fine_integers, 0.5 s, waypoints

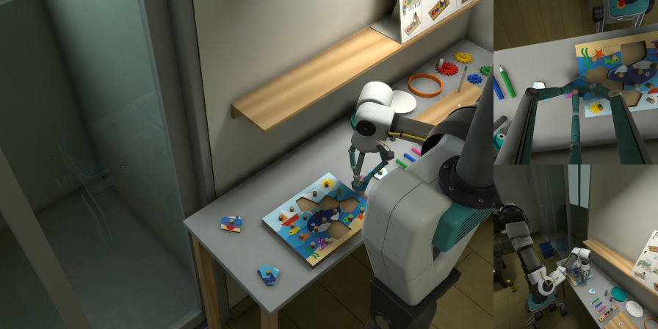R 399 -363 67, 0 0 -100, 63 78 1, 7, tips 0 -11 199, 8 5 199, -7 4 199. Base. Camera -224 515 1262, 54 -41 -73, -64 -77 -4
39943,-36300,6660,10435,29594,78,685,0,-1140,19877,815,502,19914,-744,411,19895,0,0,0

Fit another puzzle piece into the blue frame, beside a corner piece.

38264,-30491,4860,13545,28344,0,0,0,-219,19576,-411,-269,19410,443,-322,19420,0,45,1
